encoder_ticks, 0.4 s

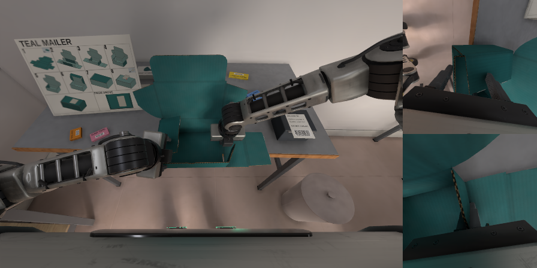R joints 87 22 -125 103 62 -55 93, 414 -86 17, 22 0 -98, 1 -100 0, 2. L joints 32 42 -69 141 20 -98 160, 320 115 102, 46 -7 -88, 87 -13 47, 77. Torso joints 461. Base. Head 0 56. Camera 110 0 522, 56 0 -83, 0 -100 0
3038,2298,620,3215,2757,1422,3109,2,2414,2524,1266,3647,2271,938,3868,77,461,0,0,2048,2047,2686

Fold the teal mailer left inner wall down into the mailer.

3032,2292,617,3209,2754,1422,3109,0,2414,2503,1260,3623,2252,938,3873,62,460,0,0,2048,2047,2686
